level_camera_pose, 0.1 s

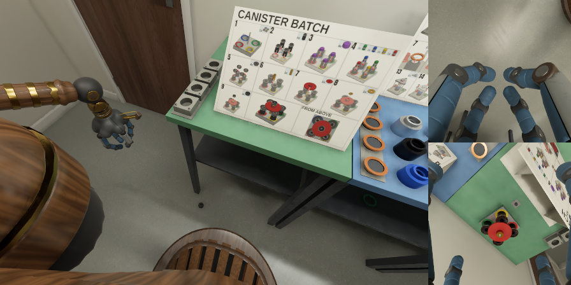R 424 114 539, 0 100 0, -95 0 31, 195, tips 0 -110 179, 109 0 179, 0 109 179, -109 0 179. L -395 672 470, 1 100 -1, 83 -1 -56, 24, tips 0 22 179, 22 0 179, 0 -21 179, -22 0 179. Base. Camera 1320, 0 82 57, 100 0 0
R606528385500600500405500531195t500500500i500500500m500500500r500500500 L401668368501600499583499444024t500500500i500500500m500500500r500500500 B500500500

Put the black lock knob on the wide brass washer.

R606529385 L402670366501600499583499444028t500503500i503500500m500497500r497500500
